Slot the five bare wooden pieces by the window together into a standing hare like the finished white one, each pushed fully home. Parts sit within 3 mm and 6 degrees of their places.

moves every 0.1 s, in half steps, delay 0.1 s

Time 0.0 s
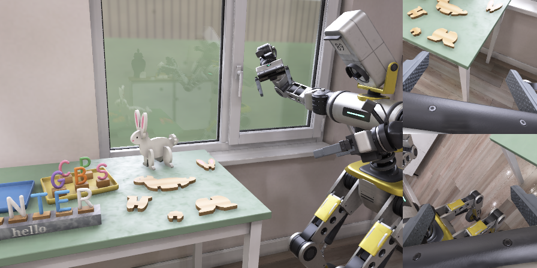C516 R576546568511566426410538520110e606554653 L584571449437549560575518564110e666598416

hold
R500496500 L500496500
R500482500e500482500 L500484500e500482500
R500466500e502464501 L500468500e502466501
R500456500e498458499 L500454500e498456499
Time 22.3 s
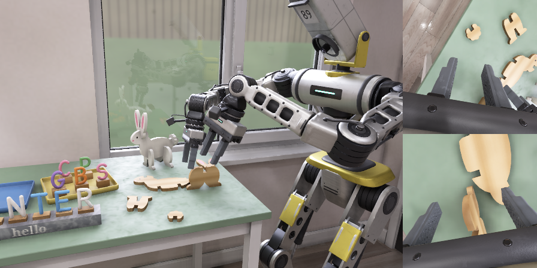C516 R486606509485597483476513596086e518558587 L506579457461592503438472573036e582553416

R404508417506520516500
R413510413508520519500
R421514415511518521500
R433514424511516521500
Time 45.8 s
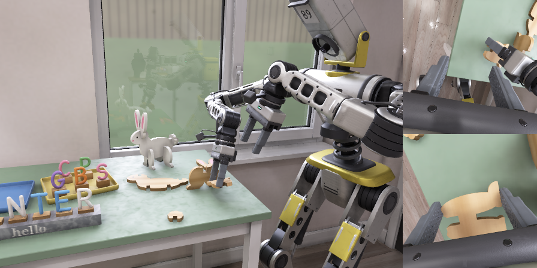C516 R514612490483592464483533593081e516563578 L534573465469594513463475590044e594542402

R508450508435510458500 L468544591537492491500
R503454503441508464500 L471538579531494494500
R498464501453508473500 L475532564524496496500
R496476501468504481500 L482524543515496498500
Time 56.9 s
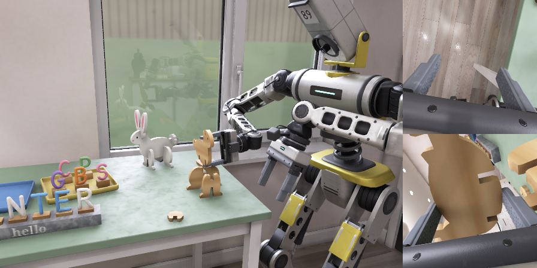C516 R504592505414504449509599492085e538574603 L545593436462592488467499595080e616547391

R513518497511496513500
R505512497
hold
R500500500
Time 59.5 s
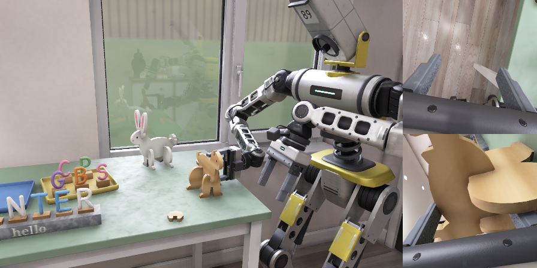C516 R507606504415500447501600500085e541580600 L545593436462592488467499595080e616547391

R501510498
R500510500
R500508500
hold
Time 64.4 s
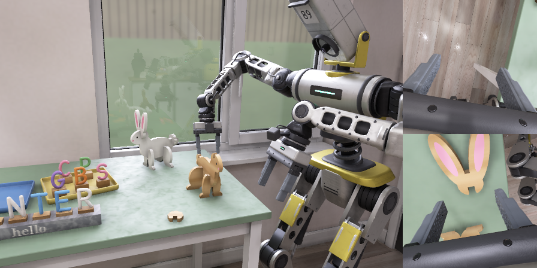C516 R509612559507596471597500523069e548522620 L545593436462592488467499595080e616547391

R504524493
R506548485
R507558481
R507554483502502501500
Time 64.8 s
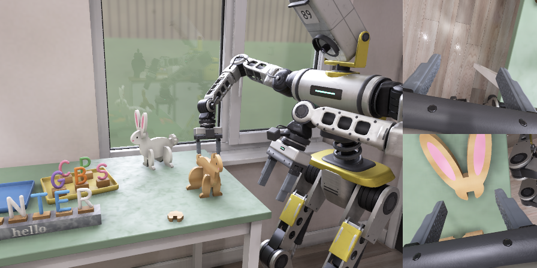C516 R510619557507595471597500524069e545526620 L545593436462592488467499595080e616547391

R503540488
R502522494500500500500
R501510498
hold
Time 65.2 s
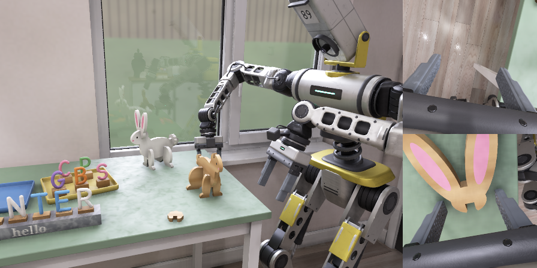C516 R511627555507596472597500523069e542533619 L545593436462592488467499595080e616547391

hold
R500500500500500500461
hold
hold
hold
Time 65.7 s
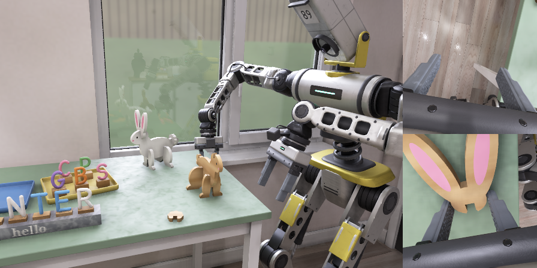C516 R511627555507596472597500523049e542534619 L545593436462592488467499595080e616547391

hold
hold
R501478498500498500500
R500454494498494501500
R499438481488476505500
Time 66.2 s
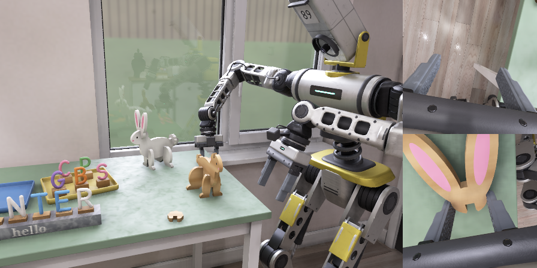C516 R511624554507596471597500524045e543533619 L545593436462592488467499595080e616547391

R501430465481456509500
R502430453473442516500
R501436449470436521500
R500442446467436524500
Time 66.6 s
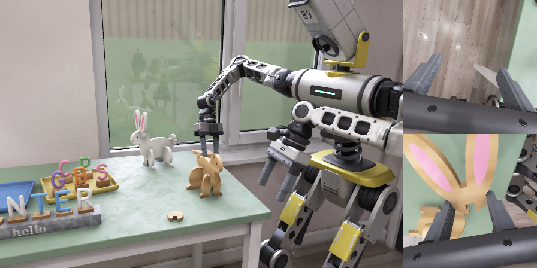C516 R511609546510591459582516555045e545527620 L545593435462592488467499595080e616547391

R500446444466434528500
R501454442464434534500
R501460442463436538500
R501464442463438540500
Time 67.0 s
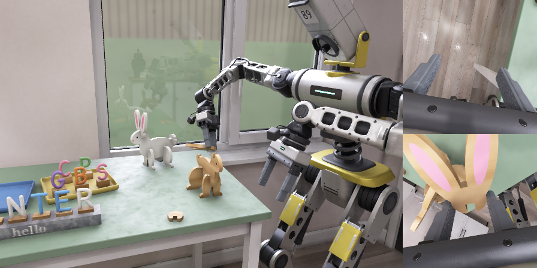C516 R511597534515581443539548578045e545529620 L545593436462592488467499595080e616547391

R501466442462440544500
R500468444461442548500
R500470444460444549500
R501472442460446551500
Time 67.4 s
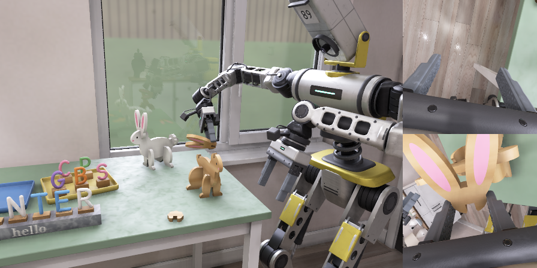C516 R512590521519567428483574565045e542535618 L545593436462592488467499595080e616547391

R501472440461450554500
R503472443460454556500
R503472443460454558500
R503476443459456562500
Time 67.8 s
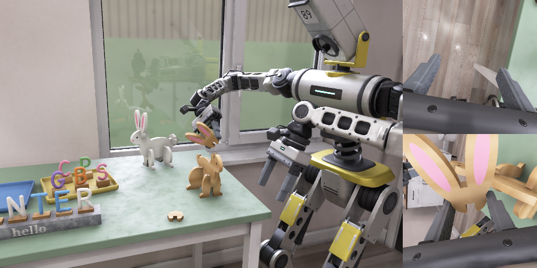C516 R512584508524553418434570526045e537543614 L545593436462592488467499595080e616547391

R503478443459460562500
R503482443459464562500e480546468
R503486443459468562500e482548466
R503492451465474555500e486548467
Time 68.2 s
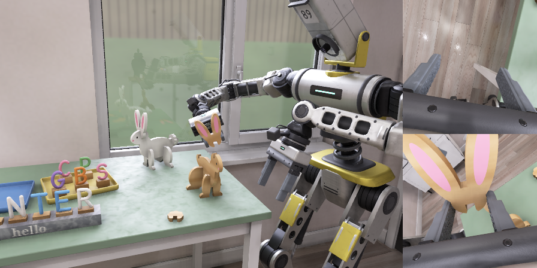C516 R513579495528538412407533484045e532554608 L545593436462592488467499595080e616546391

R502500461472480544500e489540470
R502510476482486528500e495530478
R501516488491494512500
R501512496497498505500
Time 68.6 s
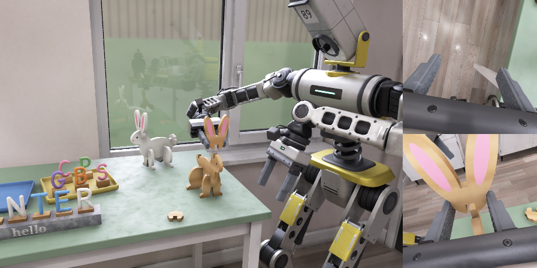C516 R513580488531530410405501468045e530563602 L545593436462592488467499595080e616546391

R501504498499500502500
hold
hold
R501504502
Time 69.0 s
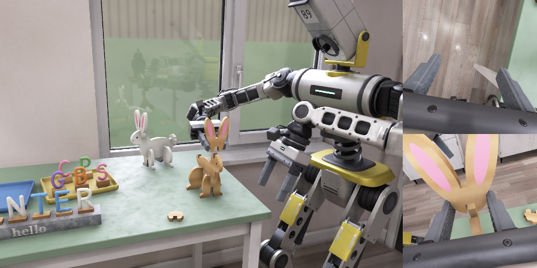C516 R513581487531529409405500468045e530564601 L545593436462592488467499595080e616546391

R501508502501498498500
R499512502
R500514500
R502516501
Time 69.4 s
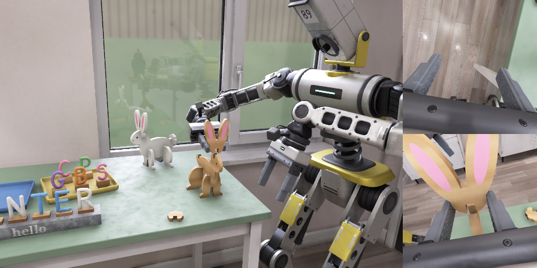C516 R513583487532529410406501467045e530565601 L545593436462592488467499595080e616546391

R500518500
R500518500
R500518500
R500518500
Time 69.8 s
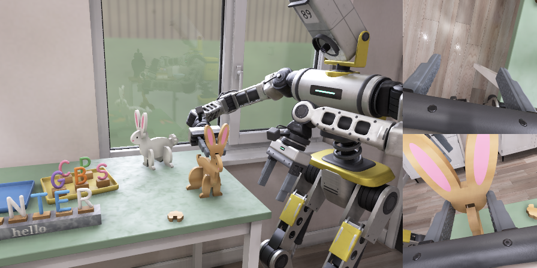C516 R513587487532529410406501467045e531566600 L545593436462592488467499595080e616546391

R500518500
R500516500
R500512500
R500510500
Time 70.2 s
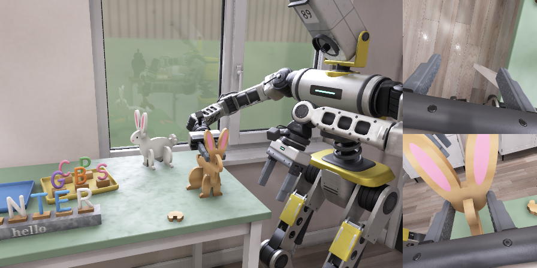C516 R513591487532529410406501467045e531568600 L545593436462592488467499595080e616546391

R500508500
hold
hold
R500502500500500500515
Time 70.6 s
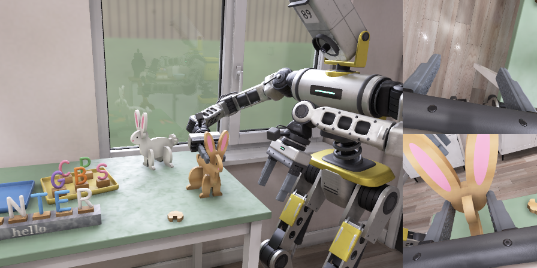C516 R513592487532529410406501467045e531569600 L545593436462592488467499595080e616546391

R500502500500500500513
R500500500
hold
R499498504
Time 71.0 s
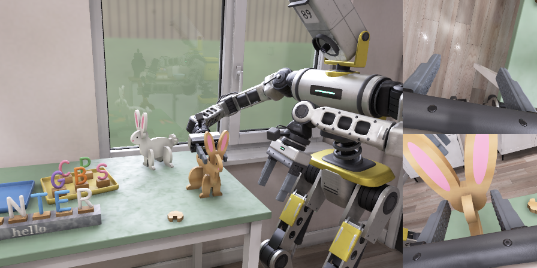C516 R513592487532529410406501467058e531569600 L545593436462592488467499595080e616546391

R494494515
R486490529
R463490540507498498500
R438492539514494495500
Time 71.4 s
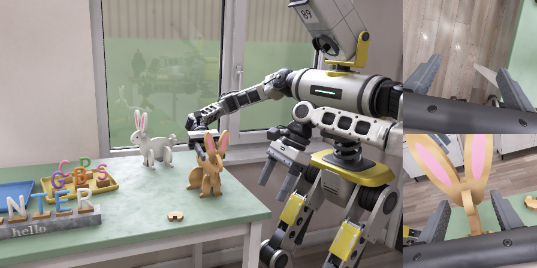C516 R511591492532530410406501467058e532567602 L545593436462592488467499595080e616546391

R421504516522496495500
R420520483529500499513
R429536446540510506500
R442548423549520511500
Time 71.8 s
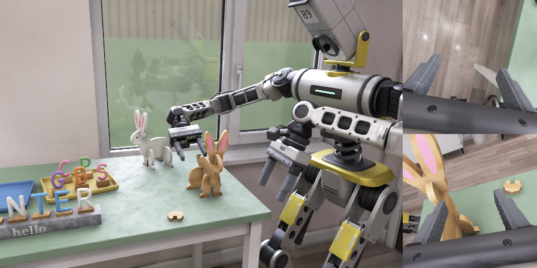C516 R494593493533546417406509467071e525566594 L545593436462592488467499595080e616546391

R454554415552530516500
R465558420549536519500
R477556432541534519500
R486552443531526516500
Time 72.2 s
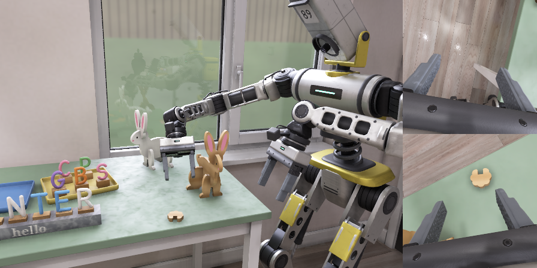C516 R485605475510576436401506491071e516564575 L545593435462592488467499595080e616546391

R495542457516516510500
R499532473505508505500
R501518488
R501506496502500501500
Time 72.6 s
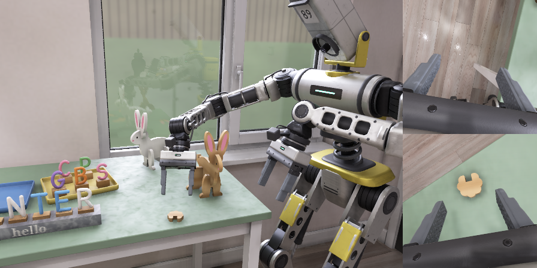C516 R483613467499583444400500502071e514564564 L545593436462592488467499595080e616546391

hold
hold
R500520485
R500540469
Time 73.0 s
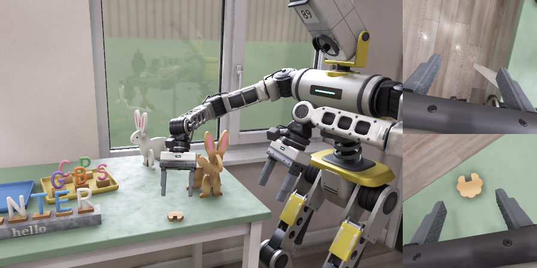C516 R483614467499583444400500502071e514564563 L545593436462592488467499595080e616546391

R501548463498500499500
R498546467498500501500
R498534477
R499520487
